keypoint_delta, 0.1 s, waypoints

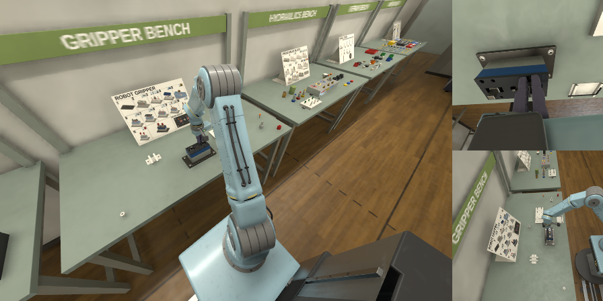R -146 567 608, 0 100 0, 71 0 70, 6. Base. Camera 664, 0 73 68, 100 0 0

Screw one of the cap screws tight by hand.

R499500501501500508499500492 B500500500
